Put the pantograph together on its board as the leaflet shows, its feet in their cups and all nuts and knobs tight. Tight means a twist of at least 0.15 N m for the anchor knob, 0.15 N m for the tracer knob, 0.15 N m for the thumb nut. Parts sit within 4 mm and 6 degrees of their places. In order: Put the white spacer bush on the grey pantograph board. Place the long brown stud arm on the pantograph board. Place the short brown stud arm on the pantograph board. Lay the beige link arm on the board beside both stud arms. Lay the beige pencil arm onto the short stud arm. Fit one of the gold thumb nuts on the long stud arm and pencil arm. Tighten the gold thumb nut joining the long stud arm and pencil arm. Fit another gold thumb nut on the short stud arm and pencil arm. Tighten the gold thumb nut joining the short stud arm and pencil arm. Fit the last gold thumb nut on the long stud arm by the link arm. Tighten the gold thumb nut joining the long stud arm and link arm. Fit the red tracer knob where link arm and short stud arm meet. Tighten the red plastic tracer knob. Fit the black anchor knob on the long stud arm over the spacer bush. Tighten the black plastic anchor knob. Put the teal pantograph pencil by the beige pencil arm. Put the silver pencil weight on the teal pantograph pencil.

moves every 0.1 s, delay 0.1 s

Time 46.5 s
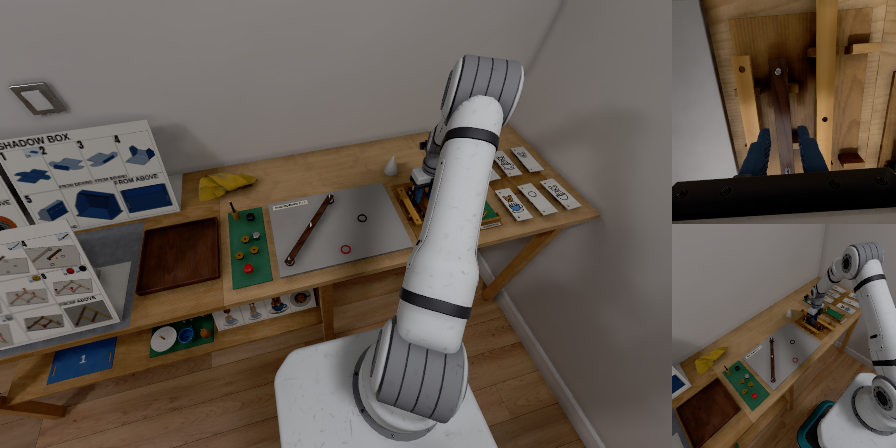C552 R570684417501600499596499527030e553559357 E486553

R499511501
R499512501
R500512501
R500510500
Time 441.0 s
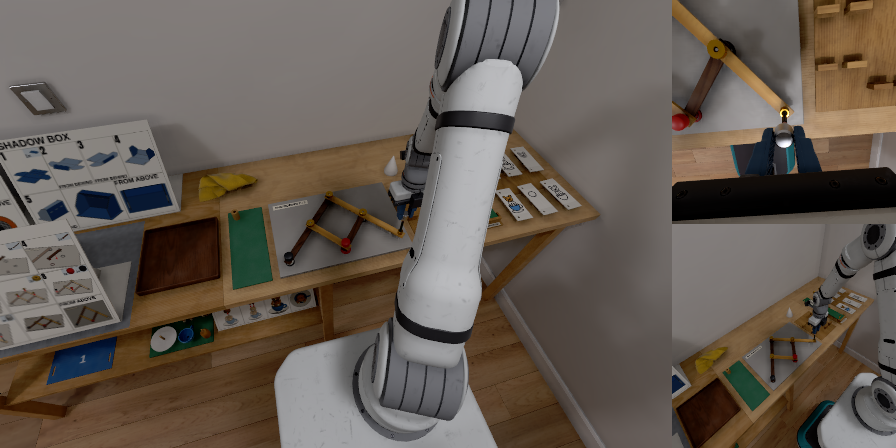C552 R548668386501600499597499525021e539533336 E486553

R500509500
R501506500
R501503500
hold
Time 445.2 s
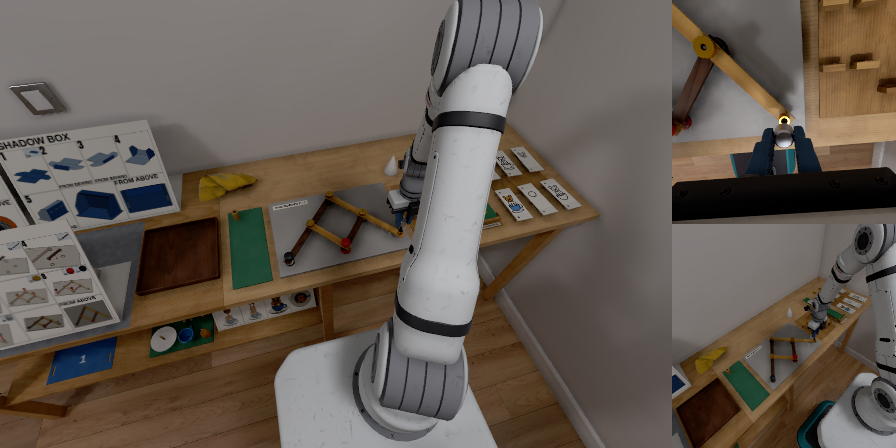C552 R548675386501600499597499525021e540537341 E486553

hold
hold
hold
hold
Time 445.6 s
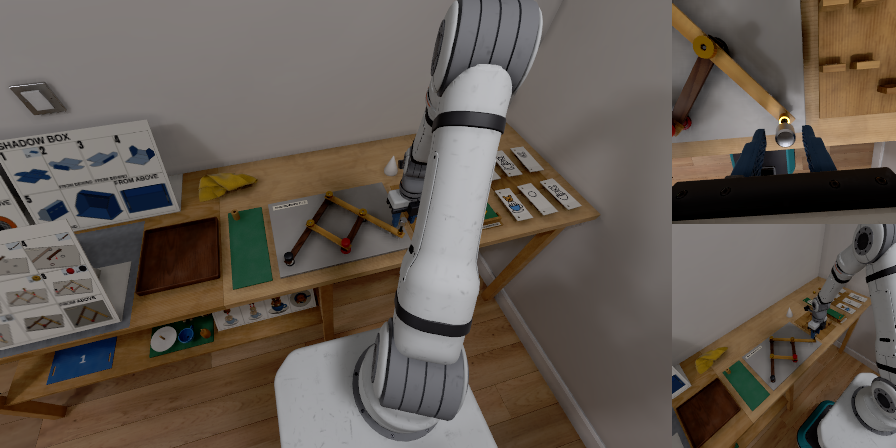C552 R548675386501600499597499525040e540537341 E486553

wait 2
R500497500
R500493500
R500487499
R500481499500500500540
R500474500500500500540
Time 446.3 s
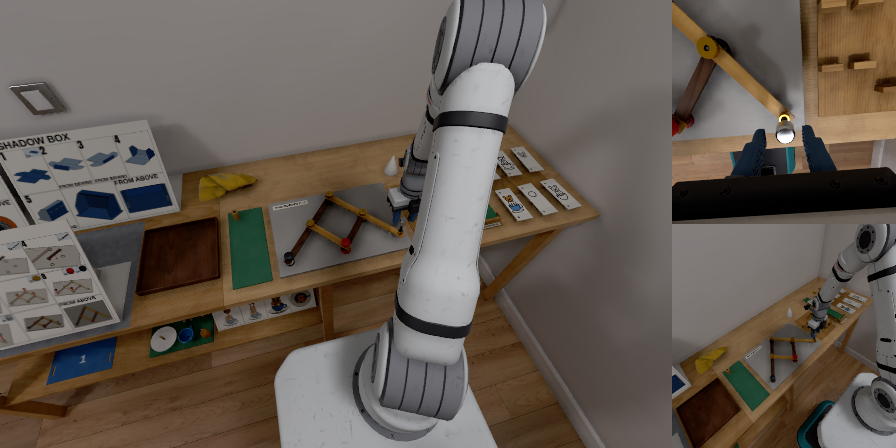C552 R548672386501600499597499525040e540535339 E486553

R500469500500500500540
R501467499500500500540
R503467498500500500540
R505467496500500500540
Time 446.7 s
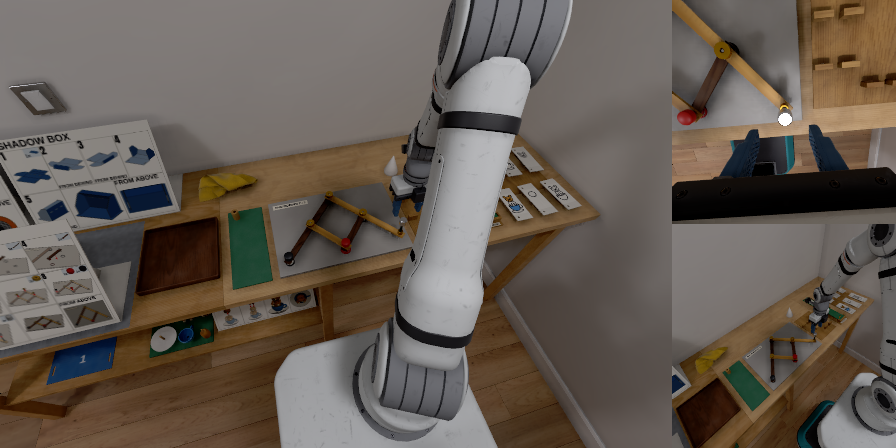C552 R548660386501600500597499525060e538529331 E486553

R507468494500500500540
R509469493499500500532
R510470493
R510470492
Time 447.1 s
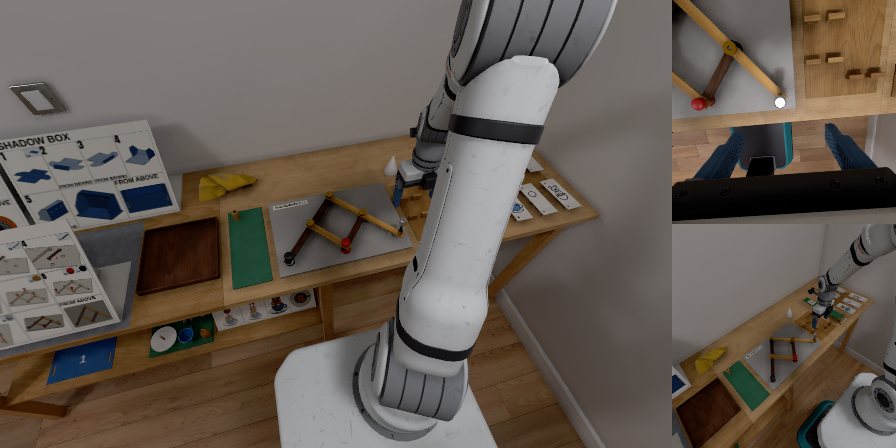C552 R551646384501600499597499525096e538523321 E486553

R509471492
R507475493
R506481495
R504488497500500500500
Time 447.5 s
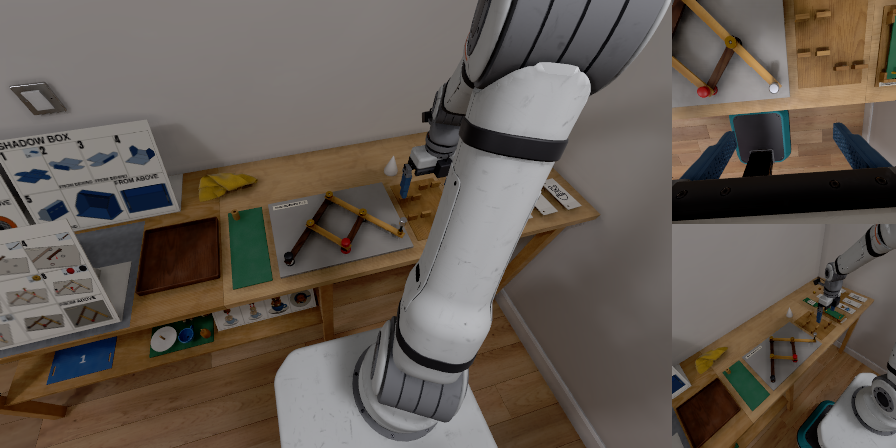C552 R555634381501600499597499525110e537518311 E486553

R503492498
hold
hold
hold
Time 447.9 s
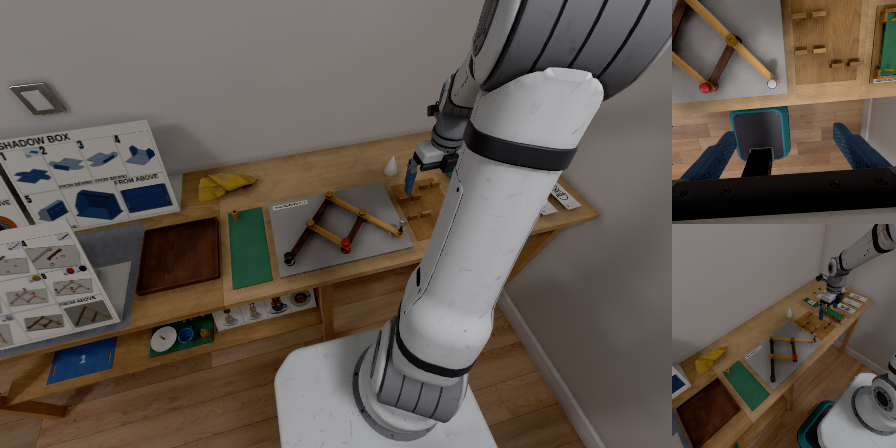C552 R556630379501600499597500525110e537517308 E486553

hold
hold
hold
hold
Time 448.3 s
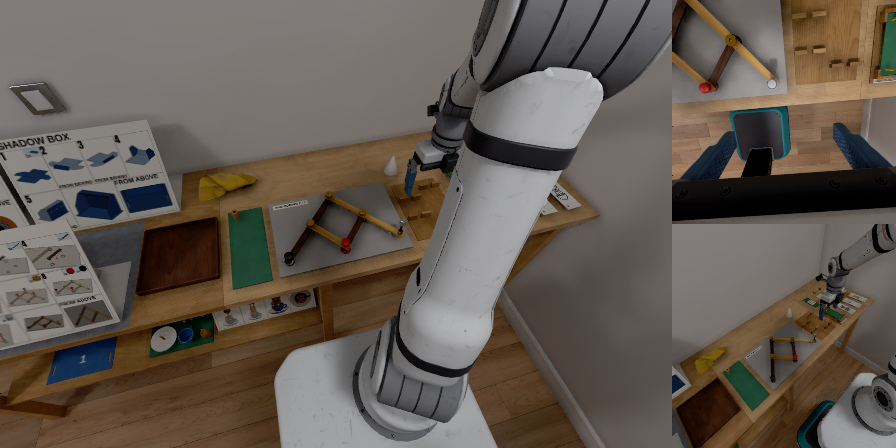C552 R556630379501600499597499525110e537517308 E486553

hold
hold
hold
hold
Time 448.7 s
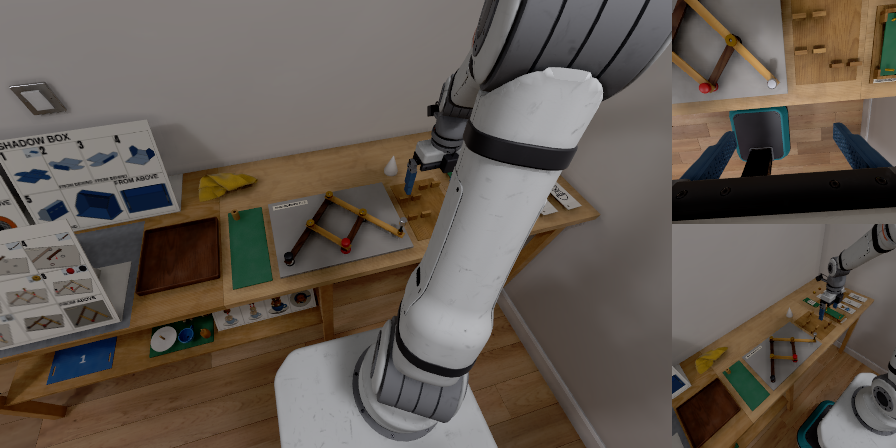C552 R556630379501600499597499525110e537517308 E486553

done
